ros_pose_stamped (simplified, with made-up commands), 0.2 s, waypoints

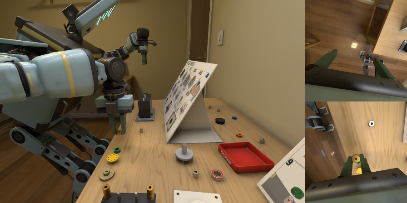R 420 -325 57, 0 0 -100, 100 0 0, 23. L 448 363 248, 0 0 -100, 0 -100 0, 110. Base. Camera 570 -757 297, -6 95 -30, 100 5 -5
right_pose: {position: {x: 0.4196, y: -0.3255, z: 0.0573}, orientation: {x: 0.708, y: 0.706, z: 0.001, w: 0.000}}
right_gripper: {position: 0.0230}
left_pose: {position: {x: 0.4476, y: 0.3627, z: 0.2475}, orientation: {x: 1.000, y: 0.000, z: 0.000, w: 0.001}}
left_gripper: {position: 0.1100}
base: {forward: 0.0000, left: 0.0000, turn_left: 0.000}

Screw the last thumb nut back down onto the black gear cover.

right_pose: {position: {x: 0.4212, y: -0.3216, z: 0.1153}, orientation: {x: 0.708, y: 0.706, z: 0.000, w: 0.000}}
right_gripper: {position: 0.0174}
left_pose: {position: {x: 0.4476, y: 0.3627, z: 0.2476}, orientation: {x: 1.000, y: 0.000, z: 0.000, w: 0.001}}
base: {forward: 0.0000, left: 0.0000, turn_left: -0.001}
